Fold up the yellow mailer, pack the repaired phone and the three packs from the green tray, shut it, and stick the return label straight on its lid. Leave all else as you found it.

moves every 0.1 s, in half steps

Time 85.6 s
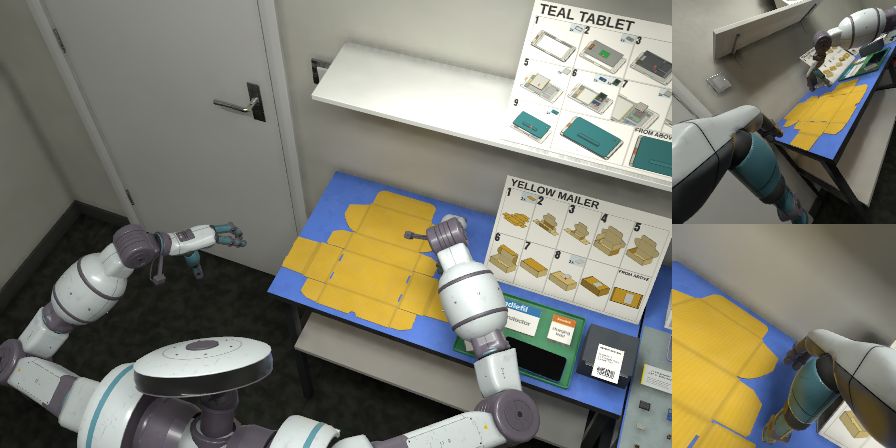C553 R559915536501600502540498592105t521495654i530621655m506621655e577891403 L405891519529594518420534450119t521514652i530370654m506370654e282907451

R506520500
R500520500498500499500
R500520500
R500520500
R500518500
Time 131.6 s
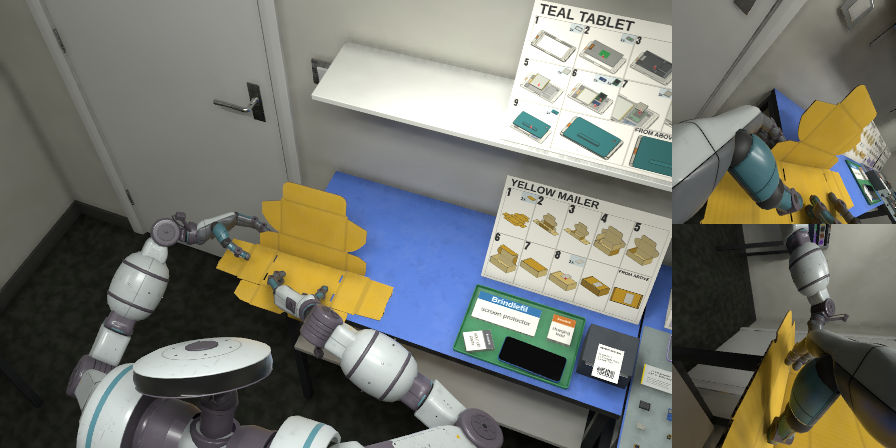C553 R457922514521555581405493530104t516497653i527621655m506620655e561921403 L423913546584526452455480413086t521495653i529389654m506389655e317940456

L492496485
L493494483
L493494483i501501501
L496494483
L497496482
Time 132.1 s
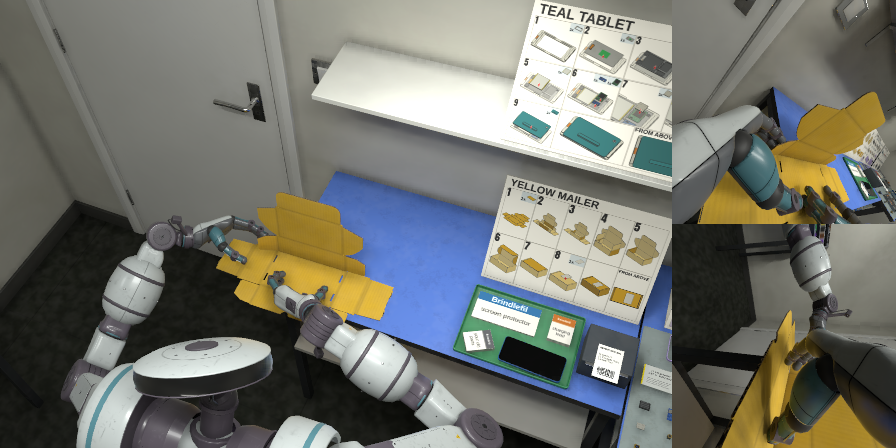C553 R457922514521555581405493530104t516497653i527621655m506620655e561921403 L422911541584526452456480413086t521495653i530388655m506389655e314940453

L499496483i500502500
L499498483
L502496483
L505496483i500502500m500501499
L507496483
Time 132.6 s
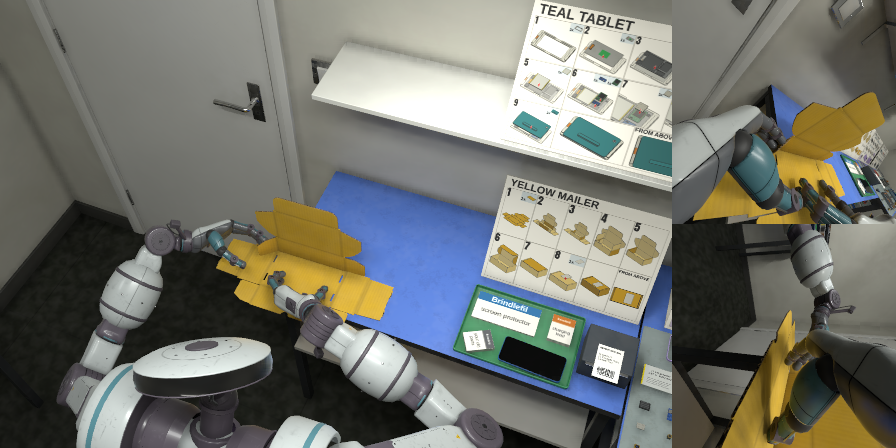C553 R457922514521555581405493530104t516497653i527621655m506620655e561921403 L422910537584526452456480413086t521495653i530389655m506389654e312941450

L510498482
L512498484
L512498484m500500501
L513498485i501502500
L515500486
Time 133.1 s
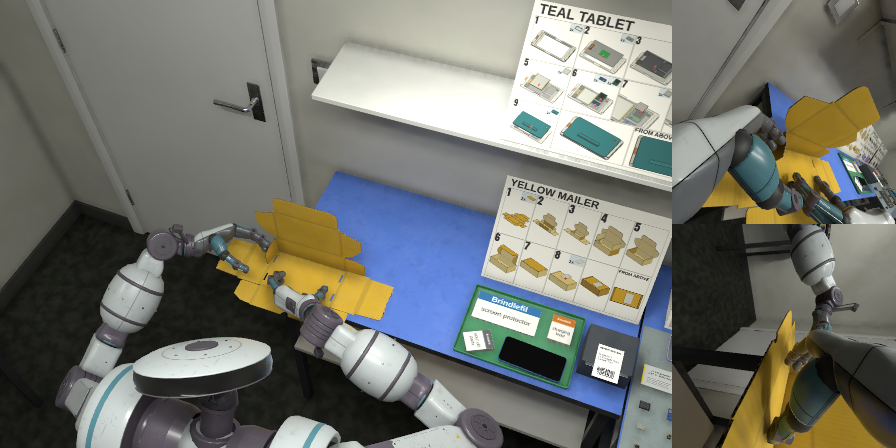C553 R457922514521555581405493530104t516497653i527621655m506620655e561921403 L424909532584526452456480413085t521495653i530389655m506390655e311941448

L516500488i501503500
L519500487
L518502489
L518502492
L519502493i499499500
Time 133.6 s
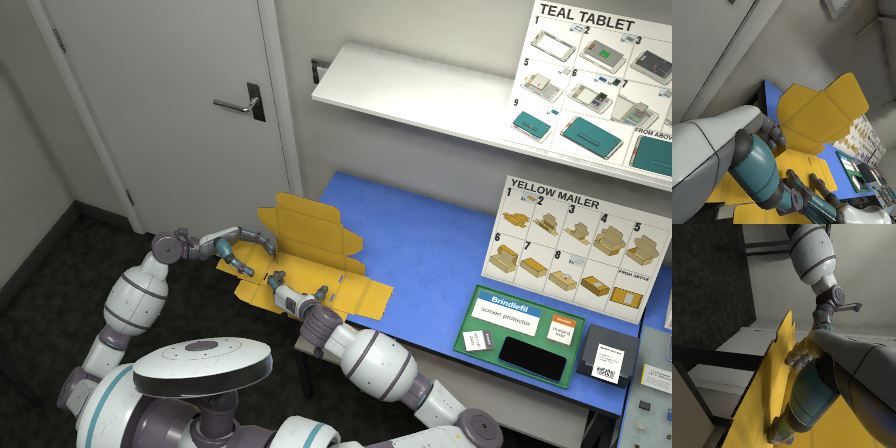C553 R457922514521555581405493530104t516497653i527621655m506620655e561921403 L428909529584526452455480413084t521495653i531392655m506390655e312942448

L521502494
L520502496i499498500
L518502497i500498500
L517504499i500498500
L518506500i500498500
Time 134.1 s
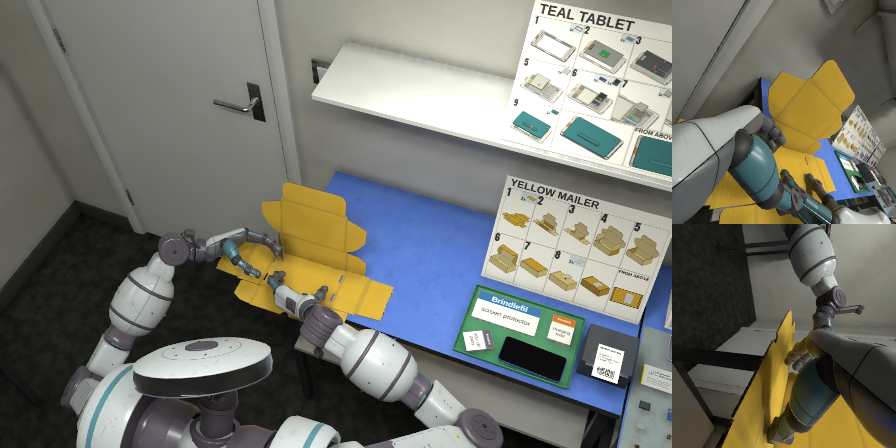C553 R457922514521555581405493530104t516497653i527621655m506620655e561921403 L433909528584526451455480413085t521495653i530390655m506390655e314943449

L520506502
L523506504
L524504506
L517504505
hold
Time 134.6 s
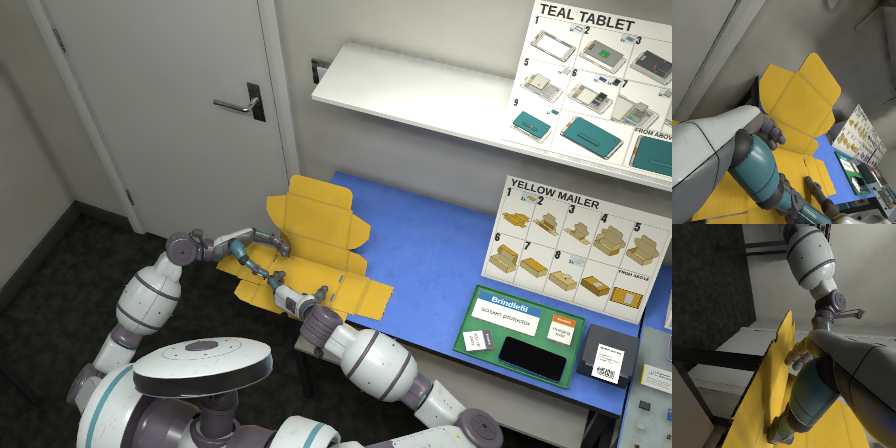C553 R457922514521555581405493530104t516497653i527621655m506620655e561921403 L438910528584526451455480413085t521495653i530389655m506390655e318944451

Lm500499499
L502502501
hold
hold
Lm499499500
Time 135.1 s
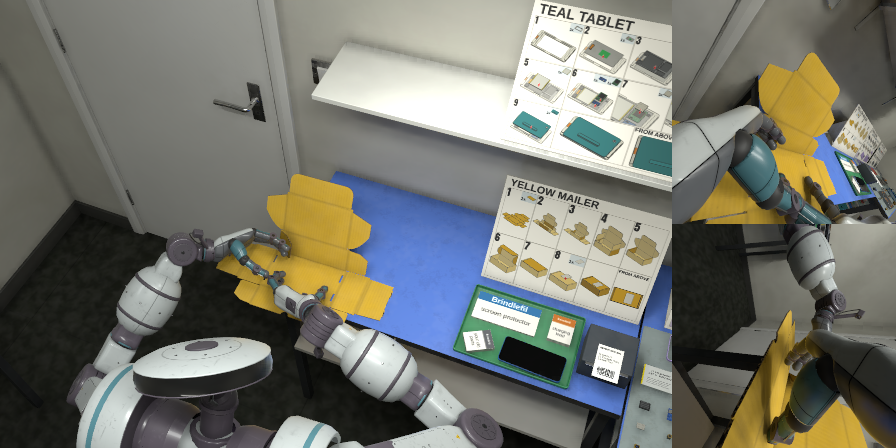C553 R457922514521555581405493530104t516497653i527621655m506620655e561921403 L438910528584526451455480413086t521495653i530389655m506390654e318944451

L499500502
L491496495m499498501
L484492488
L479492482
L479492479
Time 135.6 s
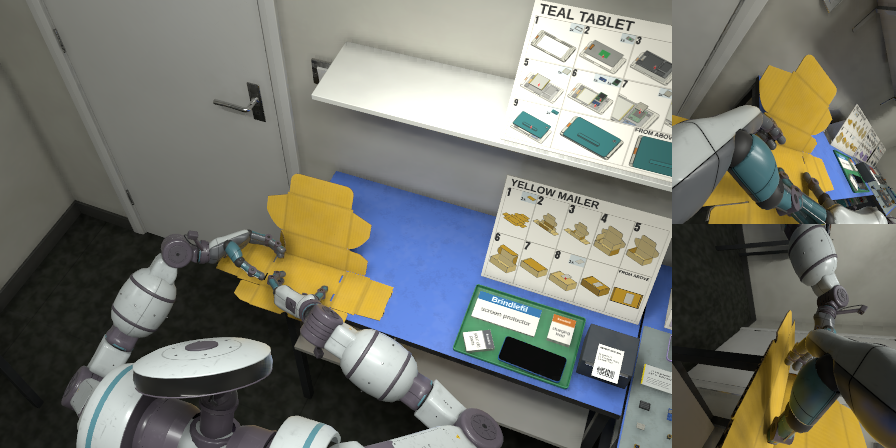C553 R457922514521555581405493530104t516497653i527621655m506620655e561921403 L435908525584526452456480413086t521495653i530389655m505388655e315943449

L479492479m501501500
L475492483
L461490493
L443490501
L434490506
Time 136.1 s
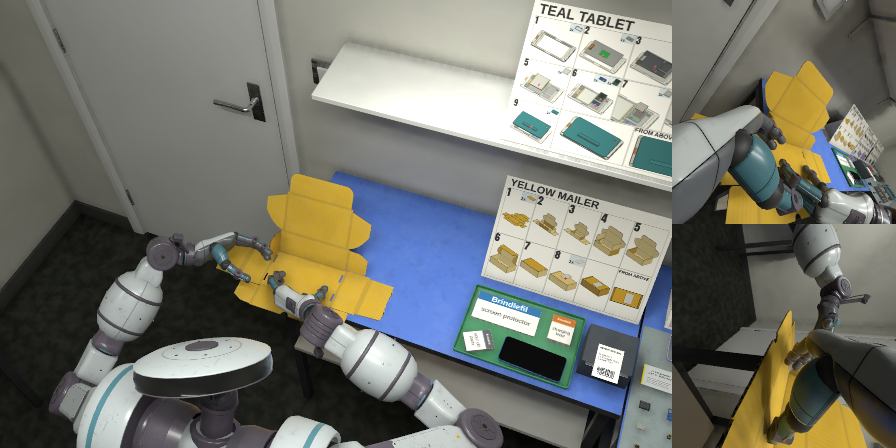C553 R457922514521555581405493530104t516497653i527621655m506620655e561921403 L425905523584526452456480413086t521495653i530389655m506389655e308942444

L432490504i500501500e468488479
L434490503
L439492502
L462496504
hold
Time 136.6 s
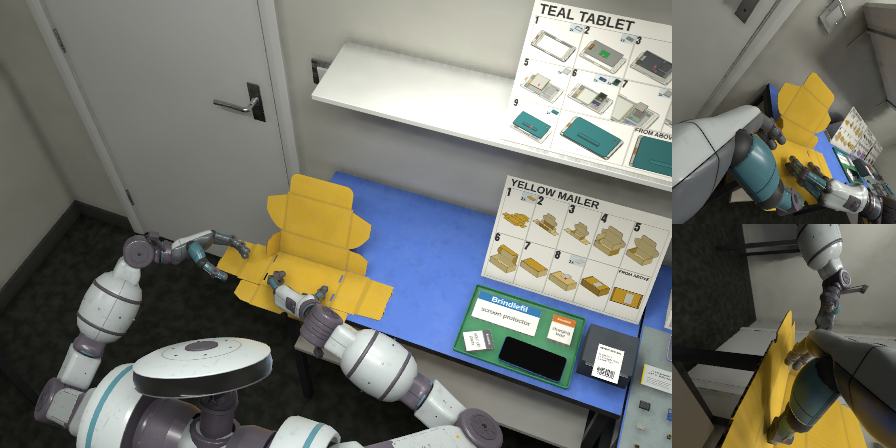C553 R457922514521555581405493530104t516497653i527621655m506620655e561921403 L411903523584526452456480413086t521495653i530390655m506389655e301939439

L502502501
hold
hold
R502506504 L495504496507500501500
R502498504 L492508488520500499500
R502488504 L487510481528500498500
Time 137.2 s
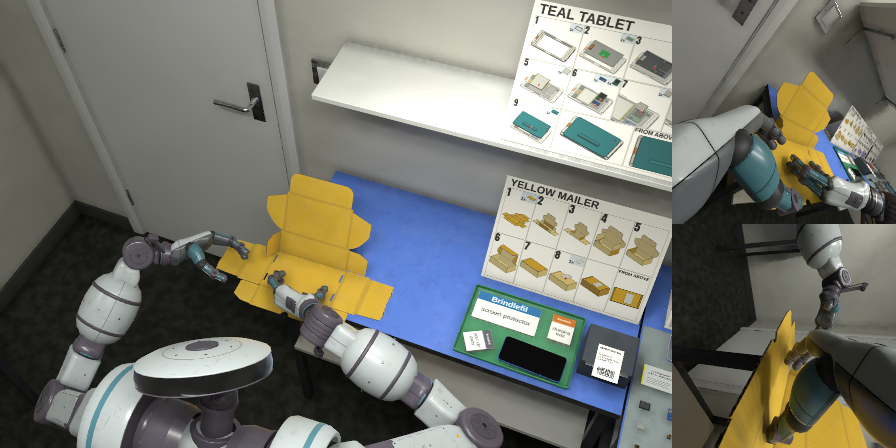C553 R457922515521555581405493530104t518496653i529621655m506620655e561921403 L410904522584528453455485412086t521495653i530390655m506389655e300939437

R502482501 L484510478531500498500
R502480504492502501500 L483506477531500498500
R504484511479502506500t501499500i500500499 L484508475531500498500
R507488517469502510500 L486508474531500498500
R508492518467502511500 L487512475531500498500
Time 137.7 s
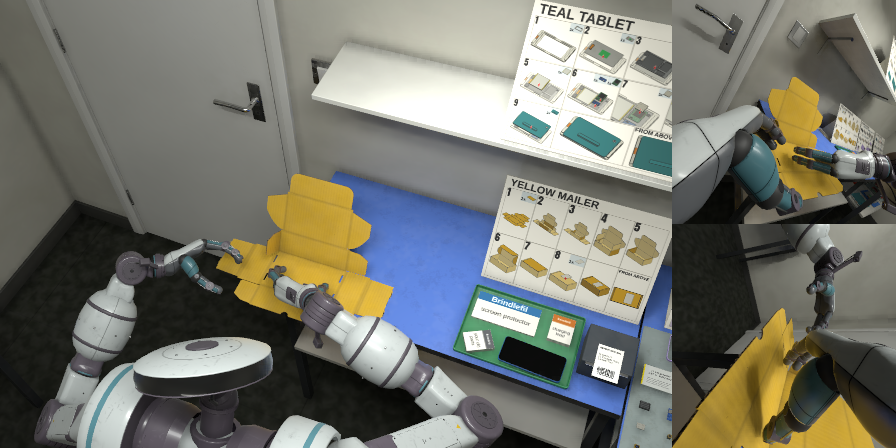C553 R458918516520565573405494532104t521495653i530620654m506620655e561916410 L407906516584539463456510411086t521495653i530390655m506389655e301945426

R508494518467502511500i500501500e503454542 L488510474530502497500
R508494521465500509500 L487510475530502497500
R509494524464500511500 L487508475531502498500
R506494524465502512500 L487510475531500498500e524528455
R506496521465502512500 L487510475531500498500
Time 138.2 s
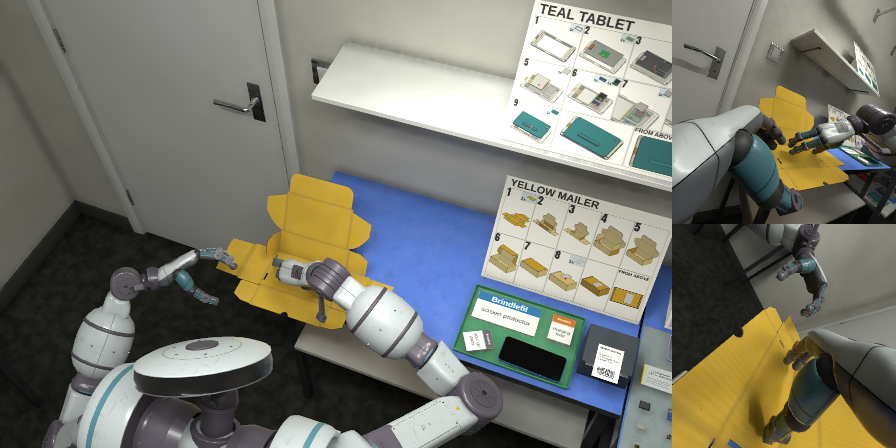C553 R459918520514585551406495534105t521495653i530621654m506620655e561906420 L403909511585546474456535417086t521495653i530390655m506389655e305952414

R506498521467502511500 L487508475530500497500
R507498522467502511500 L486508477531502498500
R508498521465502509500 L486510477531502498500
R508498521465502509500 L490508481523502499500
R508498521467502511500 L495502490
